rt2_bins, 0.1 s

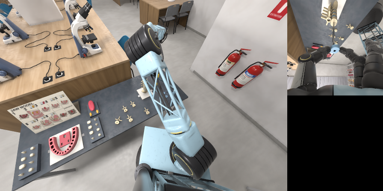R 693 286 413, -42 26 -87, -57 -82 3, 25, tips 0 -26 175, 30 98 175, 0 22 177, -30 99 175. Camera 9 215 998, 54 9 -84, 16 -99 0

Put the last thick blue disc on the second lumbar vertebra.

0 127 130 127 128 128 128 239 128 128 128 128 128 128 128 128 128 128 128 128
